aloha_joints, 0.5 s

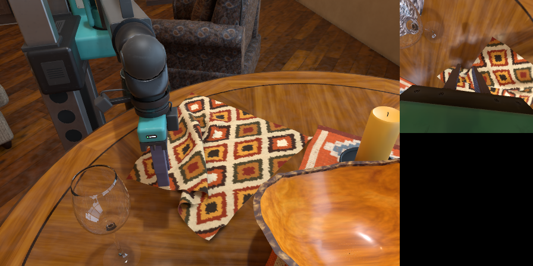R joints 82 95 316 0 -94 -75, 162 -829 91, 0 -1 -100, 13 99 -1, 36. Torso joints 529. Camera 171 -1328 580, 12 78 -62, 98 -19 -5
[1.435, 1.655, 0.316, -0.001, -1.643, -1.304, 0.28, 0.529]

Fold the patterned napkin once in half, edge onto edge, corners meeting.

[1.475, 1.630, 0.244, -0.002, -1.625, -1.017, 0.28, 0.529]
